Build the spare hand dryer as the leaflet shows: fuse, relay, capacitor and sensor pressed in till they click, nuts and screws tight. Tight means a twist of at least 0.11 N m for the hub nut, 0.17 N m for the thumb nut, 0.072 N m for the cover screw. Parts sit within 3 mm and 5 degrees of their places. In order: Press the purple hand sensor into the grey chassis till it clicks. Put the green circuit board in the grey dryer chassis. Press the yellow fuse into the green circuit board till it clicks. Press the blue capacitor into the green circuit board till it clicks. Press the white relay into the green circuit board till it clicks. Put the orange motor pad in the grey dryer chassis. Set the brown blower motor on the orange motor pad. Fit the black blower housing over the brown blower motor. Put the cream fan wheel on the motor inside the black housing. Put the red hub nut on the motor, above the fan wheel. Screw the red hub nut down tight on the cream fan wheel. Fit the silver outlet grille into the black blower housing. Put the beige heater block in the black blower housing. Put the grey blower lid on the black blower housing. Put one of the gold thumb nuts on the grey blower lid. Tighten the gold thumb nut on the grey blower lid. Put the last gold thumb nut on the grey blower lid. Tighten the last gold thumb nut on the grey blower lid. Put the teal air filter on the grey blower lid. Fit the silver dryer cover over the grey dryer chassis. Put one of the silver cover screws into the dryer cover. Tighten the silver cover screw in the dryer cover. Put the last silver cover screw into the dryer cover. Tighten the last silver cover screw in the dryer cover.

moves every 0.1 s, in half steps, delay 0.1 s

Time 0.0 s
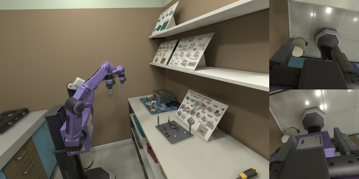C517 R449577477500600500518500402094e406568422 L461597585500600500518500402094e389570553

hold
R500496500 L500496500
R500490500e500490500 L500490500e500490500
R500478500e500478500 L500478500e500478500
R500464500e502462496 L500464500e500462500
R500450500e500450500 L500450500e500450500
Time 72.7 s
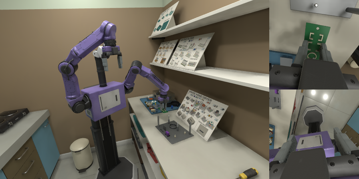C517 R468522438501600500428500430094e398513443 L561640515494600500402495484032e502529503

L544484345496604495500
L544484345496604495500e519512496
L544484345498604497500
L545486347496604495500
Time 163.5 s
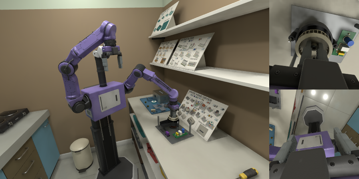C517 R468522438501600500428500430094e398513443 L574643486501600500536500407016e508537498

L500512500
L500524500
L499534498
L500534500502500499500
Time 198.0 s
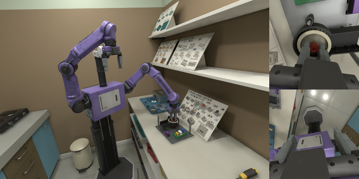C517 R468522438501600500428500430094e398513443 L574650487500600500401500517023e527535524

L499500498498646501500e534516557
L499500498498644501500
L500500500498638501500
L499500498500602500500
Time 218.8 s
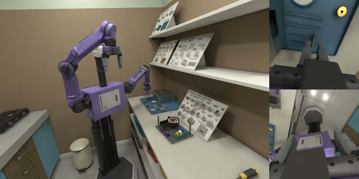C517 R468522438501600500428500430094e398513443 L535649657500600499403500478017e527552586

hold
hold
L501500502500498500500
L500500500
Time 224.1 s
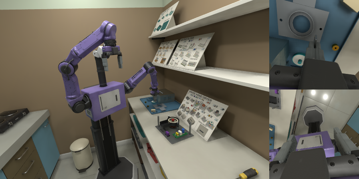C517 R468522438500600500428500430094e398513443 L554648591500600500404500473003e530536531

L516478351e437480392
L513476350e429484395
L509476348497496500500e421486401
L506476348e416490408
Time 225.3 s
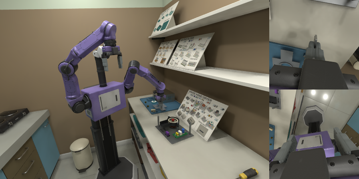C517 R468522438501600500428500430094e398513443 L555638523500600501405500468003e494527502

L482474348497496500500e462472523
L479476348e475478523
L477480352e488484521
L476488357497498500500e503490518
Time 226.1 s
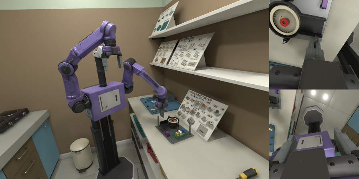C517 R468522438501600500428500430094e398513443 L549636482500600500406500465003e493524505

L495532472e525512494
Le512506496
hold
hold
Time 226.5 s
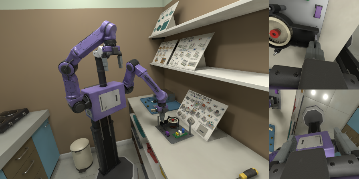C517 R468522438500600500428500430094e398513443 L548641477500600499406500465003e496526504

hold
hold
L500510500
L501518502
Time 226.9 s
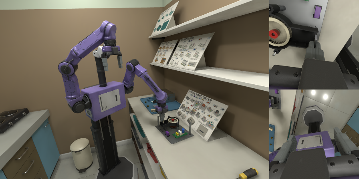C517 R468522438501600500428500430094e398513443 L548642477500600499406500465003e496526504

L500526500
L500526500
L500524500
L500522500
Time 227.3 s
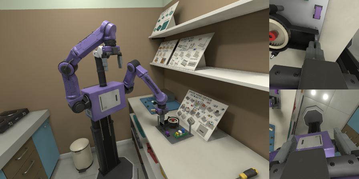C517 R468522438501600500428500430094e398513443 L548646477500600499406500465003e498528503

hold
L500508500
hold
hold
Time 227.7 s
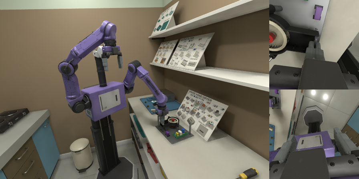C517 R468522438501600500428500430094e398513443 L548647477501600499406500465003e499529502

hold
L498510501
L498520501
L498526501
L500524500
L500516500
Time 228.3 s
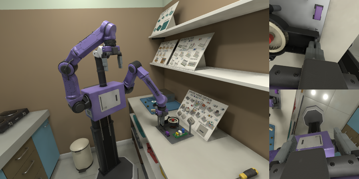C517 R468522438501600500428500430094e398513443 L548650477500600499406500465003e501530501

hold
hold
hold
L500500500500500500514
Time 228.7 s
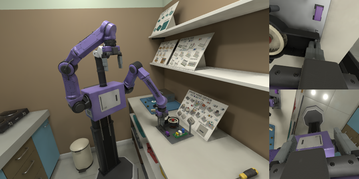C517 R468522438501600500428500430094e398513443 L548652477500600499406500465003e502531501

L500500500500500500513
hold
L500500500
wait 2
L501476502
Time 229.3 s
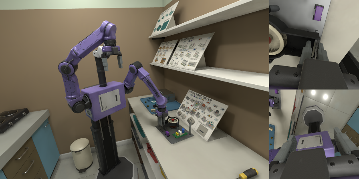C517 R468522438501600500428500430094e398513443 L548652477500600499406500465016e502531501

L504450505500498500505
L511424522500492500500
L520416545500484500500
L535426576500474500500
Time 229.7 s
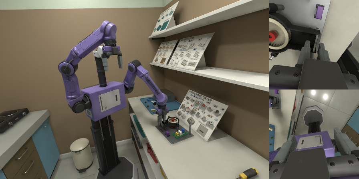C517 R468522438501600500428500430094e398513443 L550641480501600499408500461021e498526505

L545446603500464500500e497472544
L549476623501458502500
L547498634501454502505
L536512639501452502500
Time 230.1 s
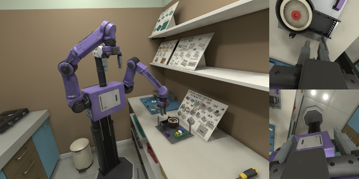C517 R468522438501600500428500430094e398513443 L556637496501600499417500444026e499522512

L526518639503450500500
L515520640502448499500
L505522640502448499500
L493522638502448499500e526498540
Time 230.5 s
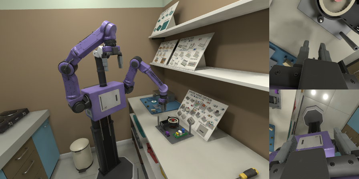C517 R468522438501600500428500430094e398513443 L560640520500600499437500422026e504521519

L483522638500450500505e524498540
L472522636501450502500e520496542
L462522636501450502497
L450522635503450500500
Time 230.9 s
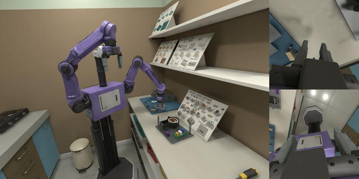C517 R468522438501600500428500430094e398513443 L557643538500600499457499410028e508520526

L441522634503450500500
L435520626502454499500
L433518612503458500500
L443514588503466500500
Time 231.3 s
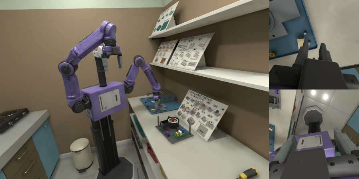C517 R468522438501600500428500430094e398513443 L547646558500600499481499402028e510519536

L457512563503476500500
L473506537
L487504519500492500500
hold
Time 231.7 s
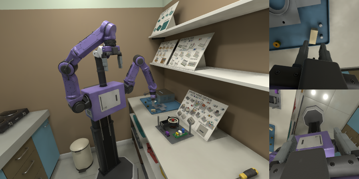C517 R468522438501600500428500430094e398513443 L542647566500600500491500400028e510519541

L498500501
hold
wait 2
L500500500
L500512500
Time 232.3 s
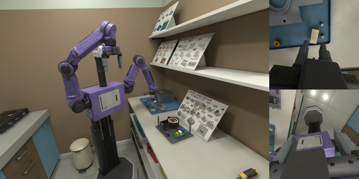C517 R468522438501600500428500430094e398513443 L542647566500600499492499400028e510519541

L500532500
L500554500
L500570500502498499500
L500572500
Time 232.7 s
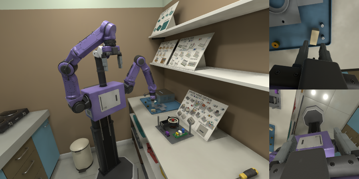C517 R468522438501600500428500430094e398513443 L542652566500600499493499400028e515522546

L499562498
L499544498
L499524498500500500500
hold
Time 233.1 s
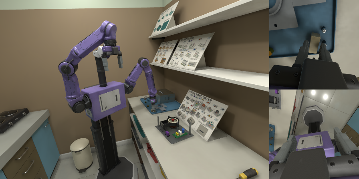C517 R468522438501600500428500430094e398513443 L542662566500600500493500400028e522527551

hold
L500500500500500500471
hold
hold
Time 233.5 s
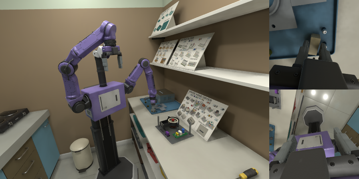C517 R468522438501600500428500430094e398513443 L542662566500600500493500400021e522527551

hold
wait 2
L500480500
L500460500
L500448500
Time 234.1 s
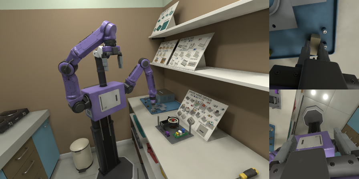C517 R468522438500600500428500430094e398513443 L542660566500600500493500400021e521526550

L497450500e464472457
L497466500e477482468
Le488492479
hold
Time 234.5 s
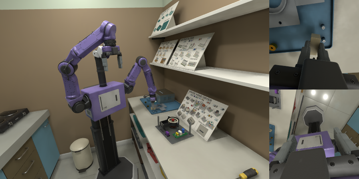C517 R468522438501600500428500430094e398513443 L541654566500600500493500400021e516522545

hold
L500498500
hold
L499498498
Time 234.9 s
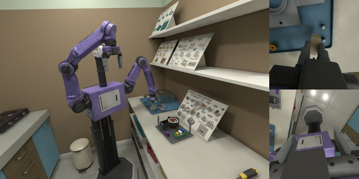C517 R468522438500600500428500430094e398513443 L542654566500600500493500400021e516522544

hold
hold
L517492483500508500500
L535482463500516500500
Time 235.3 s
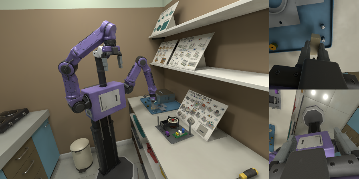C517 R468522438501600500428500430094e398513443 L542654566500600500493500400021e516522544

L557472432500528500500
L570464410500538500500
L575460392500546500500
L573458383500548500500
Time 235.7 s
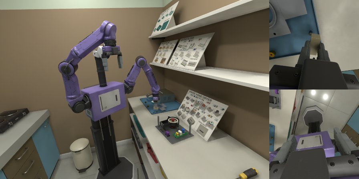C517 R468522438501600500428500430094e398513443 L553648552500600501472501404021e514522534

L567458378500550500500
L559458376500550500500
L549458373500550500500
L537458370500552500500e472502451
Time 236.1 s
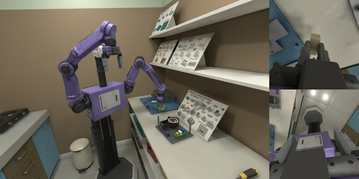C517 R468522438501600500428500430094e398513443 L561643535500600501451501413021e510522524

L526460368500552500500e469502453
L516462365499552498500e470502458
L506470365497550500500e472504461
L496480365497550500500e477506462
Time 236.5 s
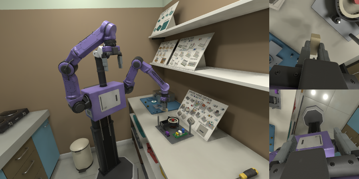C517 R468522438501600500428500430094e398513443 L565637515501600501429502429021e505522517

L485492363498550501500
L475504363500550500500
L467516366500548500500
L463524376499544498500
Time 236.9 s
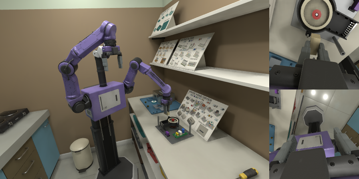C517 R468522438500600500428500430094e398513443 L562636494501600501413502450021e502524510

L466524401497534500500
L472520431497524500500
L484512460498514501500
L492506481
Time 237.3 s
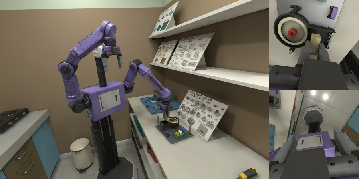C517 R468522438501600500428500430094e398513443 L557640481501600501406501465021e502527506

hold
hold
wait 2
L500512500
L500526500
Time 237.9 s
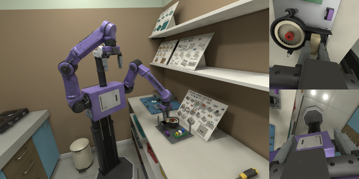C517 R468522438501600500428500430094e398513443 L557640480501600500406501466021e502527506

L498534501500498500500
L500534500
L500524500
hold
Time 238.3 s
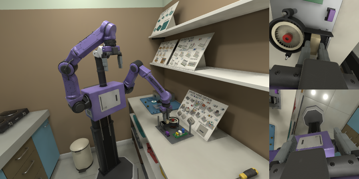C517 R468522438501600500428500430094e398513443 L557645480501600501406501465021e504529504

hold
hold
hold
L500510500
L500518500
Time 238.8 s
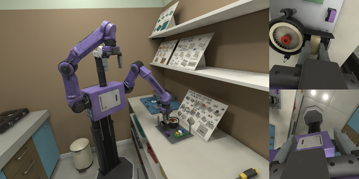C517 R468522438501600500428500430094e398513443 L557646480501600500406501465021e505530504

L500524500
L500524500
hold
L498510501
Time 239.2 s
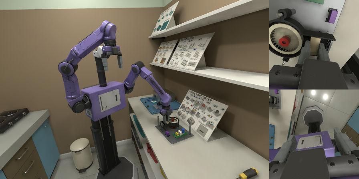C517 R468522438501600500428500430094e398513443 L557650480501600500406501465021e507532503

hold
hold
hold
L500504500500500500514
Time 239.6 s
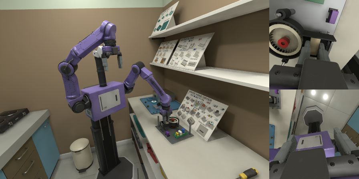C517 R468522438501600500428500430094e398513443 L557650480501600500406501465021e507532503

L500504500500500500508
hold
hold
hold
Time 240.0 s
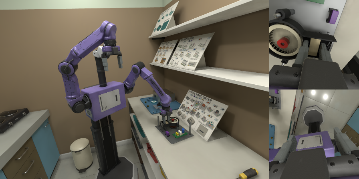C517 R468522438501600500428500430094e398513443 L557650480501600500406501465029e507532503

hold
L500472503
L501444512500496500509e468472513
L503420538500486500500e457458529
L503416569500476500512e455452540
L505434603500464500500e467456551
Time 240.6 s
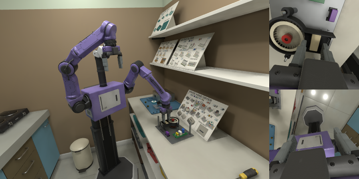C517 R468522438500600500428500430094e398513443 L557641484501600500408501460050e502527506

L509458625500454500513
L512486639501448502500
L511504645501446502512
L511514645501446502500
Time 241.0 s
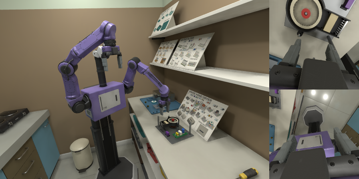C517 R468522438501600500428500430094e398513443 L559636501501600500419501441075e500522514

L509520646501446502512
L509520646500446500500
L509522649500446500503
L510522651502446499500
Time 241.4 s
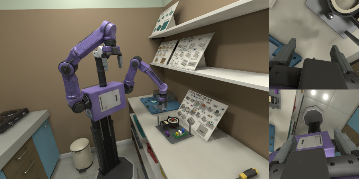C517 R468522438501600500428500430094e398513443 L560639523501600500439500421090e506521522

L510524651503446500500e549510544
L512524649503446500500e550514545
L511524648503446500500e553518550
L511524648502446499500e554520557
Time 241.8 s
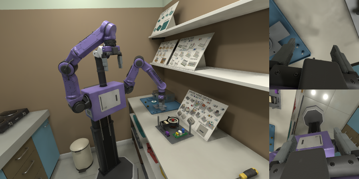C517 R468522438501600500428500430094e398513443 L562642546500600500464500407090e513522530

L510522651502446499500e554524562
L510524651500446500500e552528566
L510522651500446500500
L511522645503446500500
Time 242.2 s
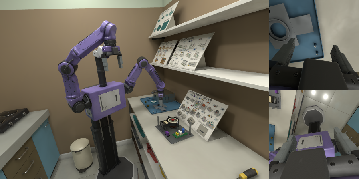C517 R468522438501600500428500430094e398513443 L564645568500600499492499400090e521526540

L511520638503450500500
L509518615503458500500
L506512587502470499500
L501508553502482499500
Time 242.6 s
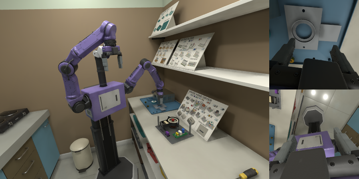C517 R468522438501600500428500430094e398513443 L565649588500600499517499402090e527531549

L502502526502490499500
L500500510
hold
hold
